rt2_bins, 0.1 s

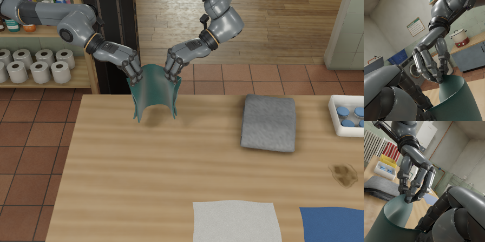R 575 180 1040, 7 40 -91, 45 80 39, 0, tips 17 35 124, 24 50 125, 6 48 124, -13 48 121. L 568 280 1042, 11 -39 -91, -52 76 -39, 1, tips 19 -33 124, 24 -51 125, 6 -50 125, -13 -47 121. Camera 1507 310 1803, -70 0 -71, 0 100 0

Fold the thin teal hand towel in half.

0 122 134 128 131 127 137 255 128 128 128 128 128 128 128 128 128 128 128 128 122 129 128 125 126 115 255 128 128 128 128 128 128 128 128 128 128 128 128
